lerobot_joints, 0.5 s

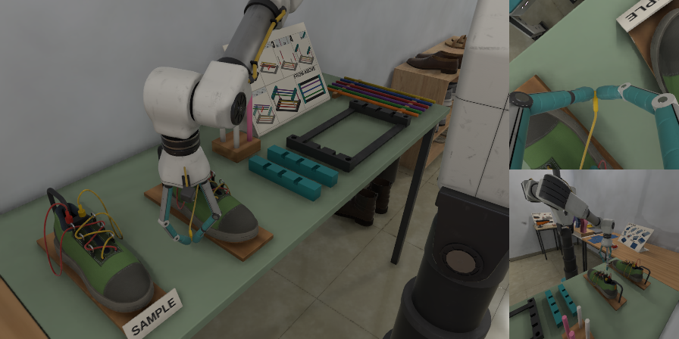R joints 89 6 -118 109 77 -67 87, 430 100 897, 4 -5 -100, 94 34 3, 68, tips 0 -7 200, 7 5 200, -93 53 196. Torso joints 482. Camera -10 487 1419, 51 -67 -54, -80 -61 1
{"j1.pos": 89.2, "j2.pos": 6.3, "j3.pos": -118.4, "j4.pos": 109.3, "j5.pos": 76.9, "j6.pos": -67.0, "j7.pos": 86.7, "grip.pos": 39, "thumb_x.pos": 0.0, "thumb_y.pos": -6.5, "thumb_z.pos": 199.6, "index_x.pos": 6.9, "index_y.pos": 4.8, "index_z.pos": 200.4, "middle_x.pos": -92.6, "middle_y.pos": 53.2, "middle_z.pos": 195.6, "t1.pos": 481.5}

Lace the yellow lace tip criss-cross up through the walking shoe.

{"j1.pos": 83.1, "j2.pos": 6.4, "j3.pos": -122.5, "j4.pos": 107.3, "j5.pos": 71.2, "j6.pos": -61.2, "j7.pos": 77.4, "grip.pos": 31, "thumb_x.pos": 0.0, "thumb_y.pos": -4.7, "thumb_z.pos": 199.2, "index_x.pos": 4.2, "index_y.pos": 1.1, "index_z.pos": 199.3, "middle_x.pos": -92.0, "middle_y.pos": 53.4, "middle_z.pos": 195.4, "t1.pos": 480.7}
